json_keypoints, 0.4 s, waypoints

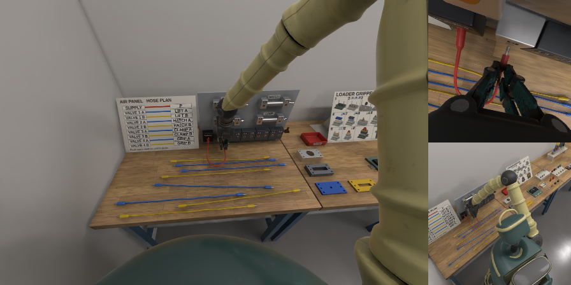R 683 12 85, 11 2 -99, 17 -99 0, 12. Head 6 43. Camera 133 8 609, 73 7 -68, 10 -100 0
{"arm": {"points": [670.1, 9.3, 203.9, 680.7, 27.7, 84.8, 686.2, -3.4, 84.6]}, "head": [0.099, 0.751]}

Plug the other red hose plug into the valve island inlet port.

{"arm": {"points": [673.7, 9.4, 204.1, 685.3, 22.1, 85.0, 688.7, 2.4, 84.8]}, "head": [0.096, 0.749]}
